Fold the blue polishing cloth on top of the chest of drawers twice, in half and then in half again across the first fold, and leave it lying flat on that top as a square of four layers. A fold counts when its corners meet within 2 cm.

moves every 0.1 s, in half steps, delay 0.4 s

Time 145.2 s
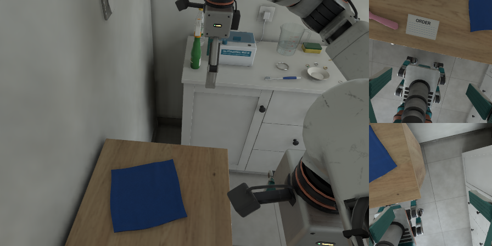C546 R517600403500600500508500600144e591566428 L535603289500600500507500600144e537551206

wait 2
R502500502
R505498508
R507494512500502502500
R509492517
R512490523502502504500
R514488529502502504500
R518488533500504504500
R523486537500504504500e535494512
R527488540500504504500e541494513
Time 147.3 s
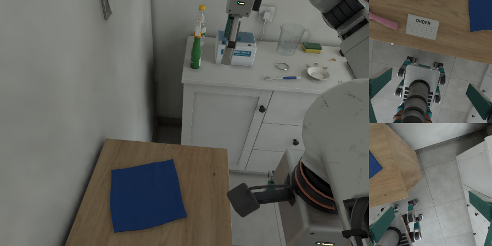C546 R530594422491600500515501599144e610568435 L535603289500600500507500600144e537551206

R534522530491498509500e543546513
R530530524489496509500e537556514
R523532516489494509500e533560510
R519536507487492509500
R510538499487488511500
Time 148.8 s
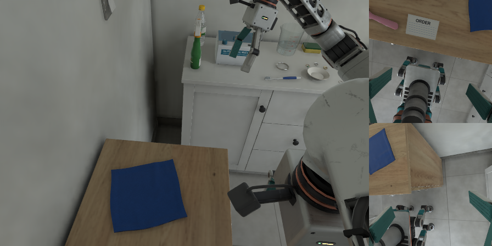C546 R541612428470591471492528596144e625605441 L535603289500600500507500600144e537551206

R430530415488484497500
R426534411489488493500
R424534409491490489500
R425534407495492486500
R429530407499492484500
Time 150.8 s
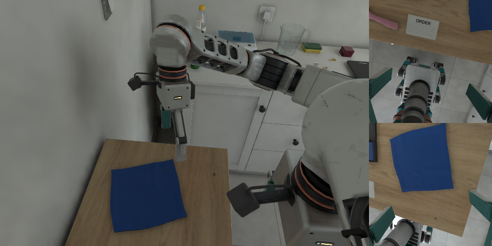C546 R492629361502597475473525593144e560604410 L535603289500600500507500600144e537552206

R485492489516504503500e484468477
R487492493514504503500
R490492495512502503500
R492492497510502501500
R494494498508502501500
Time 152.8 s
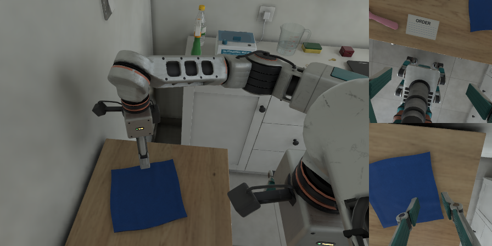C546 R472645363502600496477504597048e548597394 L535603289500600500507500600144e537551206

R500510500
hold
R500502500
hold
hold
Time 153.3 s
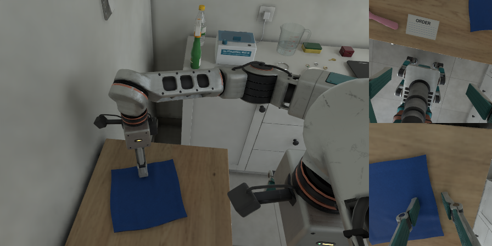C546 R470656364502600495477505597048e548603394 L535603289500600500507500600144e537551206

R500504498500500500488
R502504496500500500476
R502504494
R501504492500500500468
R502504494
R502502494500500500494
R502502494500500500494
R502502494
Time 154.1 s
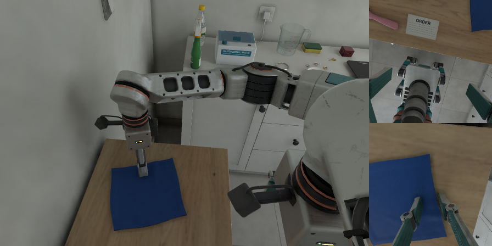C546 R471657363501600495477505597024e549604394 L535603289500600500507500600144e537552206

R502502494
R501498492
R503480486502500500490
R504464476
R508452463
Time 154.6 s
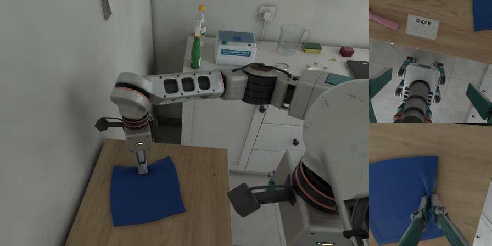C546 R471657362501600495477505597006e549604394 L535603289500600500507500600144e537552206

R509454455502500500500
R511464449504500500500
R510478443
R512490439504500500500
R512500437
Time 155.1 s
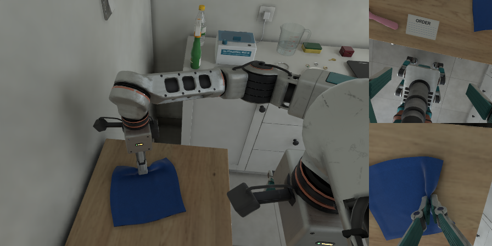C546 R472652358501600496477504597004e548602393 L535603289500600500507500600144e537551206

R512512439502500502500
R512520441502500502500
R511524453
R508522465
R505514482
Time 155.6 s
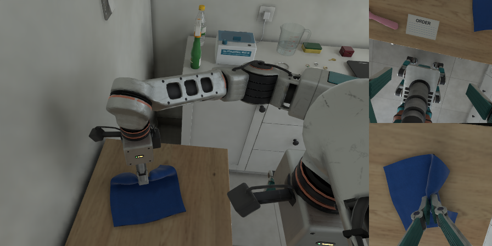C546 R474647346501600498477502597004e545599388 L535603289500600500507500600144e537552206

R501508492500500500500
hold
hold
hold
R503504490
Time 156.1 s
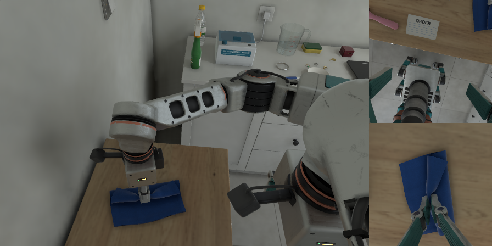C546 R476652336500600500477500597004e544602384 L535603289500600500507500600144e537552206

R507506480502500500518
R510506471
R508502471502500500534
R508502471
R508500469
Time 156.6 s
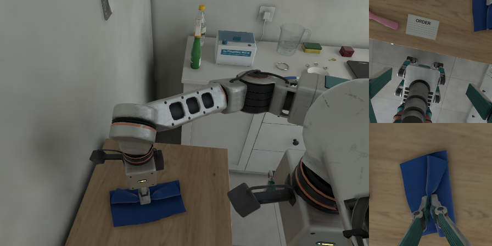C546 R476652335500600500477500597004e543603384 L535603289500600500507500600144e537551206

R510500463
R509496461500496500500
R510482471500474500500
R511464487500448500505
R516454505498428500500
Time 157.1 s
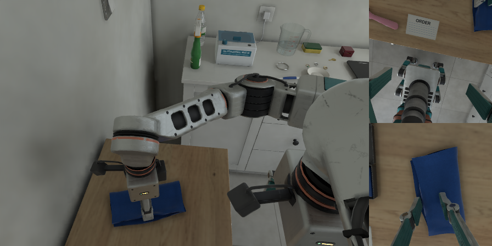C546 R478653329500600501477499597038e542603380 L535603289500600500507500600144e537552206

R521456517498422500508
R528462524500422498500
R532468528500422498503e515472539
R534474534500420498500
R537480536500420498500
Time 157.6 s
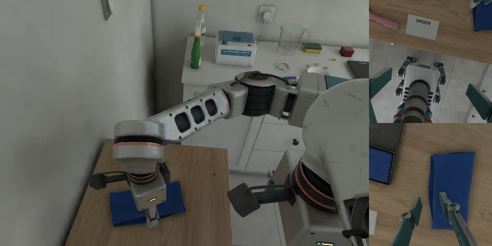C546 R480648324500600501453499588044e542599379 L535603289500600500507500600144e537551206

R537484540500420500500
R537486538500422498500
R537492540500422498500
R535494538500424498500
R530500534500434498500
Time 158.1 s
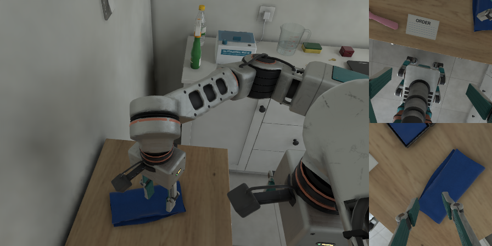C546 R487641330500600500411500546049e546593389 L535603289500600500507500600144e537552206

R524502526500450500500
R515502515500470500500
hold
hold
hold
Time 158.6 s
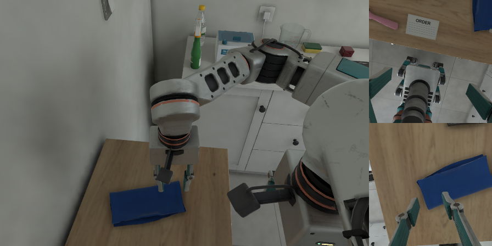C546 R495639338500600500401500490049e552588399 L535603289500600500507500600144e537552206

R502526498498502504500
R506552496497502512500
R506574496495504516500
R504574496495504518500
R502560496497502512503
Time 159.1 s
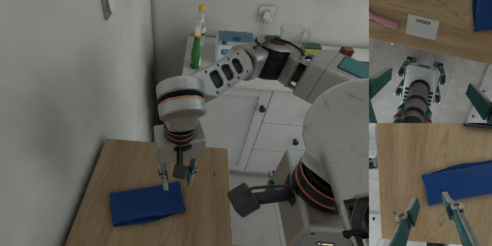C546 R497640340500600500403500477049e553588402 L535603289500600500507500600144e537552206

R502544498
R500528500
R500520500
R500512500
hold
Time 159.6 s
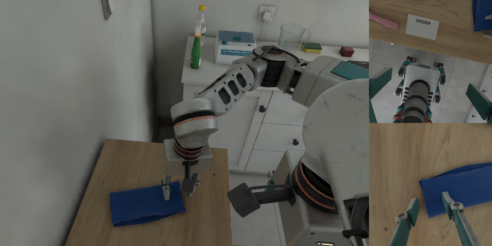C546 R498653339490599498403489479049e556598406 L535603289500600500507500600144e537552206

hold
hold
R498506500500500500486
R496506498500500500473
R494506498
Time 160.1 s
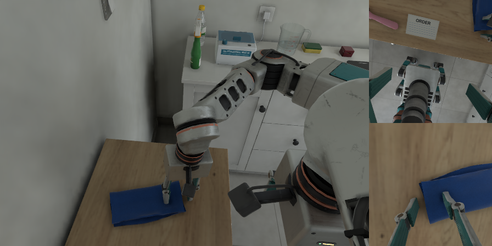C546 R498656339489599498403489479052e557601407 L535603289500600500507500600144e537551206

R492506499500500500471
R494504498
R494504498500500500493
R494504498500500500493
R494504498
R494504498
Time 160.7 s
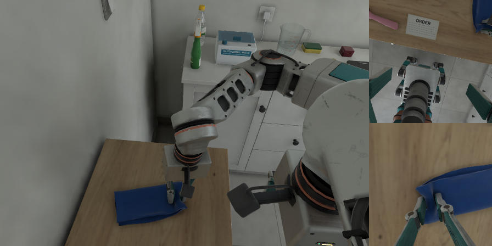C546 R496657339488599498403488479014e556601406 L535603289500600500507500600144e537552206

R492500499
R484480497500500496500
R474458494502500494500
R459442491502500494500
R451442487502500494500
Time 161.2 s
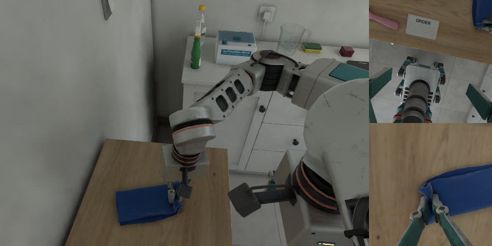C546 R495657339488599498403488479008e556601406 L535603289500600500507500600144e537551206

R441454486502500494500
R433468485502500494500
R427484483502502494500
R427498481502502494500
R429514483502500494500
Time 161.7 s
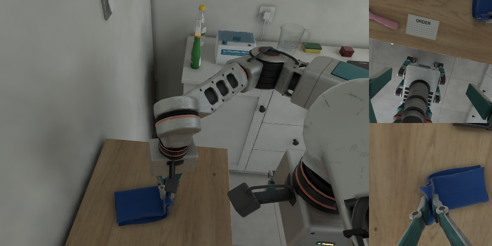C546 R489648338492600498403492479008e552594400 L535603289500600500507500600144e537551206

R433526485504500496500
R445532488502500496500
R461530491502500498500
R478520496
hold
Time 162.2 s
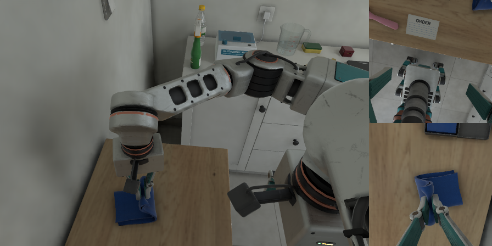C546 R474645334498600499402498479008e543589383 L535603289500600500507500600144e537551206

hold
R500502500
hold
hold
R502504500
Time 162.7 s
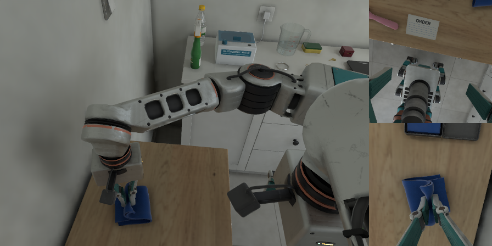C546 R466650333501600500402501479008e540591371 L535603289500600500507500600144e537551206

R502506500500500500514
R494508498
R486508497500500500534
R480508493
R476506494500500500528
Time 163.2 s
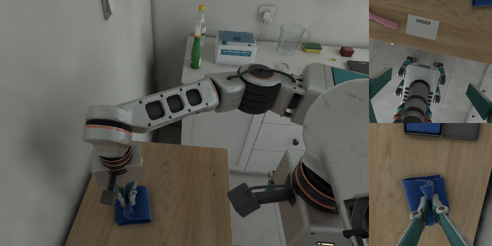C546 R466650332500600500402500479008e540591372 L535603289500600500507500600144e537551206

R476504494
R478498496500500502500
R488478501
R503458512500500502491
R522456527
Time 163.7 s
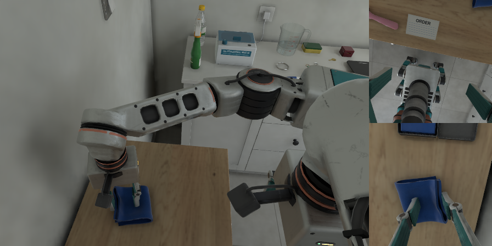C546 R463652332501600500402501479056e539592367 L535603289500600500507500600144e537551206

R535474538500500500482
R535508538
R530536530500500498495
R519548517
R509542509
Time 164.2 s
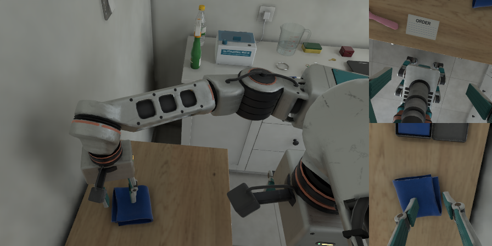C546 R461647333500600500402500479051e539588367 L535603289500600500507500600144e537551206

R504528502
hold
hold
hold
R500462500
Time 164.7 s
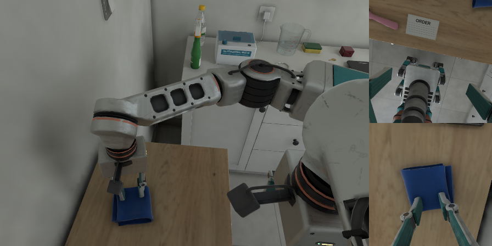C546 R467652339500600500402500479036e541592378 L535603289500600500507500600144e537552206

R502420498500500500540
R501386492500500500540e503438486
R503380486500500500540e502436476
R503400484500500500540
R503424484500500500540
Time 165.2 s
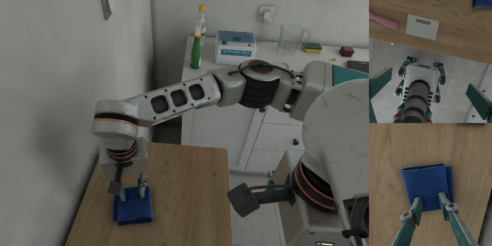C546 R467651339500600500402500479036e541592378 L535603289500600500507500600144e537552206

R503456490500500500540
R502478494500500500540
R500494498500500498524
R500500500
hold
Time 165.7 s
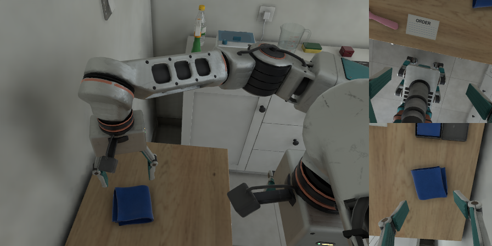C546 R468629336500600500402500479107e542579374 L535603289500600500507500600144e537551206

hold
hold
hold
hold
hold
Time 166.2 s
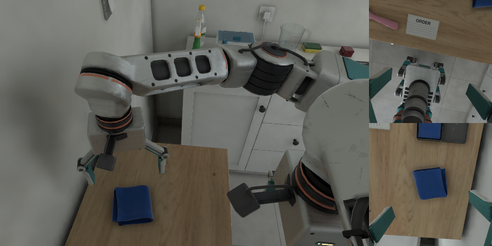C546 R468627335500600500402500479144e542578373 L535603289500600500507500600144e537551206

hold
hold
hold
hold
hold
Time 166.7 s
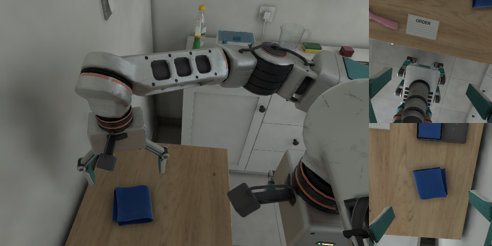C546 R468627335500600500402500479144e542578373 L535603289500600500507500600144e537551206

done
